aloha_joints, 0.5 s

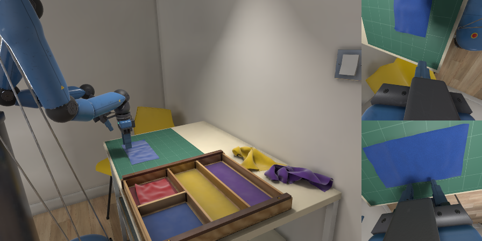R joints -44 8 81 0 -90 44, 374 67 846, 0 0 -100, -1 -100 0, 48. L joints 13 -30 119 5 -67 -105, 330 253 877, 38 0 -93, -93 1 -38, 0. Torso joints 797. Base. Camera 195 -1021 1286, 37 88 -31, 91 -41 -7
[0.225, -0.518, 2.070, 0.095, -1.173, -1.825, 0.00, -0.767, 0.148, 1.419, 0.000, -1.567, 0.775, 0.51, 0.797, 0.000, 0.000, 0.000]

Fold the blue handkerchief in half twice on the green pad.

[0.225, -0.518, 2.070, 0.095, -1.173, -1.825, 0.00, -0.770, 0.158, 1.349, 0.000, -1.507, 0.778, 0.51, 0.797, 0.000, 0.000, 0.000]
